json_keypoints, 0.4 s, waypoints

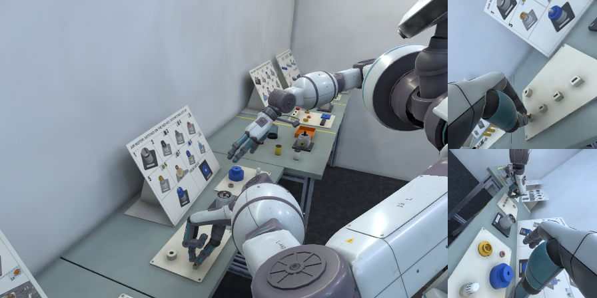R 508 -378 118, 43 -7 -90, 51 85 17, 119, tips 21 -14 152, 30 130 154, 6 130 154. L 629 101 43, 26 38 -89, -95 24 -18, 0, tips 21 -49 153, 25 -67 155, 9 -54 84. Camera 529 755 684, 5 -90 -44, -100 -6 2
{"right": {"points": [456.6, -369.7, 226.8, 472.6, -436.8, 106.4, 542.8, -319.3, 130.5], "thumb": [21.4, -13.6, 151.9], "index": [29.9, 129.7, 153.6], "middle": [5.8, 130.3, 154.5]}, "left": {"points": [597.4, 55.3, 149.2, 619.1, 103.8, 41.1, 638.2, 99.0, 44.6], "thumb": [21.2, -49.0, 153.2], "index": [24.7, -67.5, 155.2], "middle": [8.9, -54.1, 83.7]}}

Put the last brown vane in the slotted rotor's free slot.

{"right": {"points": [456.6, -369.8, 226.8, 472.5, -436.9, 106.4, 542.7, -319.4, 130.6], "thumb": [21.2, -13.5, 151.9], "index": [30.0, 129.5, 153.6], "middle": [5.7, 130.2, 154.5]}, "left": {"points": [592.2, 45.4, 202.9, 614.7, 89.0, 92.9, 633.3, 82.3, 95.9], "thumb": [22.4, -56.2, 151.2], "index": [25.8, -60.4, 153.0], "middle": [8.9, -54.0, 80.3]}}
